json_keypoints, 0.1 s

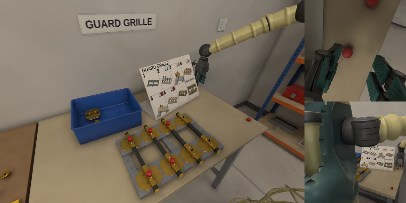R 816 -393 63, 0 0 -100, -11 -99 0, 52. Base. Camera 275 468 555, 64 -50 -58, -60 -80 1
{"arm": {"points": [816.1, -393.2, 183.0, 819.9, -357.2, 63.0, 811.9, -428.7, 62.9]}, "base": [0.0, 0.0, 0.000]}

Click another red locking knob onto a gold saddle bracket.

{"arm": {"points": [819.8, -390.2, 169.4, 824.2, -354.1, 49.5, 816.2, -425.7, 49.3]}}
